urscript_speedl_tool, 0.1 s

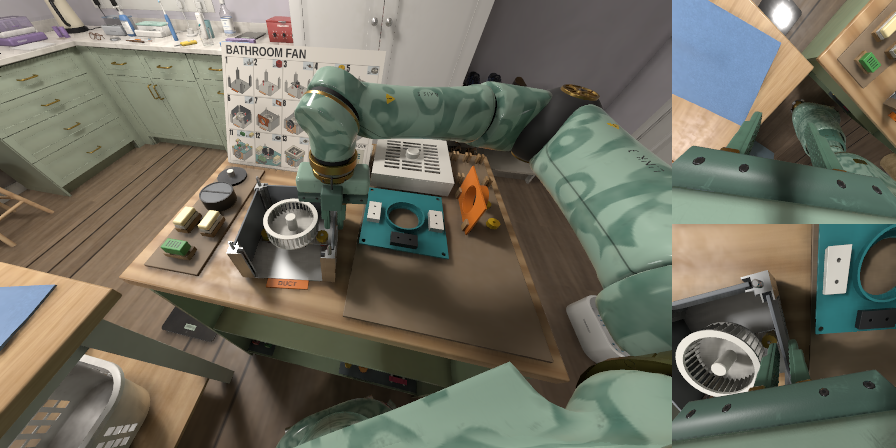R -4 331 282, 0 100 0, 100 0 -6, 14. L -468 194 82, 0 100 0, 96 0 29, 60. Base. Head -17 50. Camera 1266, 0 77 64, 100 0 0

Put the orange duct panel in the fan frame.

speedl(in_tool([0.000, 0.000, 0.000, 0.00, 0.00, 0.00]), a=5) # right
rq_move(222) # right
speedl(in_tool([0.000, 0.000, 0.000, 0.00, 0.00, 0.00]), a=5) # left
rq_move(116) # left
set_base([0.000, 0.000, 0.00])
set_head([0.00, 0.00])
